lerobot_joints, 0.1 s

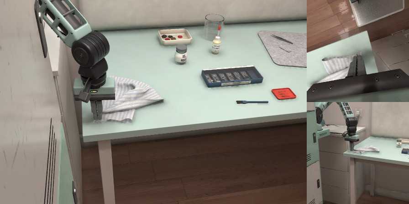R joints -8 62 -59 143 -84 -49 57, 435 -328 768, 0 0 -100, 11 99 0, 2. Torso joints 633. Camera -301 -334 1407, 76 -17 -63, -19 -98 3
{"j1.pos": -7.7, "j2.pos": 62.0, "j3.pos": -59.0, "j4.pos": 142.9, "j5.pos": -83.9, "j6.pos": -49.3, "j7.pos": 56.8, "grip.pos": 2, "t1.pos": 632.7}

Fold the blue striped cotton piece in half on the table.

{"j1.pos": -7.8, "j2.pos": 62.0, "j3.pos": -58.8, "j4.pos": 143.0, "j5.pos": -83.7, "j6.pos": -49.2, "j7.pos": 56.8, "grip.pos": 12, "t1.pos": 632.7}
